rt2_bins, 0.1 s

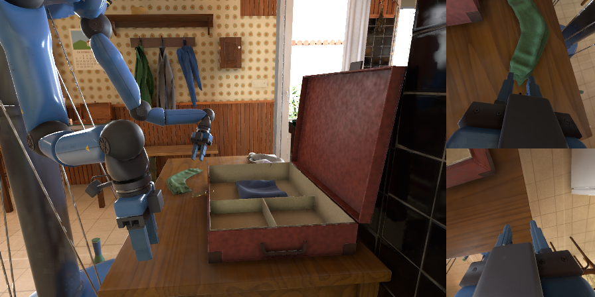R 383 -438 76, 10 0 -99, -5 -100 -1, 40. L 453 253 61, -24 -50 -83, -91 41 2, 30. Base. Camera 518 -887 388, 5 97 -24, 100 -6 -2

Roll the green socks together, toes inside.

0 128 125 125 128 128 128 146 127 124 125 122 131 119 174 128 128 128
